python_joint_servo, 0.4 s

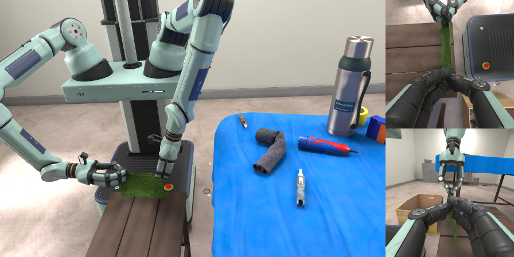R joints 29 89 2 97 44 69 -115, 417 18 558, -1 100 -10, 100 1 0, 0, tips 0 -4 175, 15 3 177, -15 5 178. L joints 17 57 1 127 28 -5 -42, 416 175 555, -1 -33 -95, -100 0 1, 0, tips 0 2 175, 15 -6 178, -15 2 175. Torso joints 405. Camera 1281 391 1277, -85 -8 -52, -6 100 -7
right.servo_j([0.502, 1.558, 0.041, 1.699, 0.775, 1.213, -1.999])
right.gripper.move(0.000)
right.move_thumb(0.000, -0.004, 0.175)
right.move_index(0.015, 0.003, 0.177)
right.move_middle(-0.015, 0.005, 0.178)
left.servo_j([0.297, 0.994, 0.014, 2.214, 0.489, -0.081, -0.732])
left.gripper.move(0.000)
left.move_thumb(0.000, 0.002, 0.175)
left.move_index(0.015, -0.006, 0.178)
left.move_middle(-0.015, 0.002, 0.175)
torso.move(0.405)

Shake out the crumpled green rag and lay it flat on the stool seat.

right.servo_j([0.464, 1.654, 0.025, 1.455, 0.716, 1.306, -1.894])
right.move_thumb(0.000, 0.021, 0.160)
right.move_index(0.015, -0.018, 0.166)
right.move_middle(-0.015, -0.017, 0.166)
left.servo_j([0.282, 1.102, -0.015, 2.017, 0.455, 0.031, -0.757])
left.move_thumb(0.000, -0.023, 0.159)
left.move_index(0.015, 0.016, 0.166)
left.move_middle(-0.015, 0.017, 0.167)
